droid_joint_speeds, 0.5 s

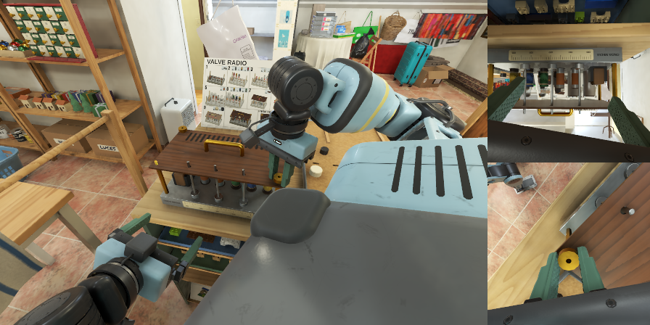R joints 2 82 45 141 102 -109 149, 285 -388 1006, 0 0 -100, 98 -19 0, 25. L joints 107 15 -98 117 -156 40 -130, 411 -170 955, 33 -83 -45, 94 26 20, 110. Torso joints 411. Base. Head -55 40. Camera 160 -70 1326, 44 -63 -64, -82 -57 0

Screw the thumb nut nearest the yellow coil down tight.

[0.00, 0.00, 0.00, 0.00, 0.00, 0.00, 0.02, 0.65, 0.00, 0.00, 0.00, 0.00, 0.00, 0.00, 0.00, 0.00, 0.000, 0.000, 0.000, 0.000, 0.00, 0.00]
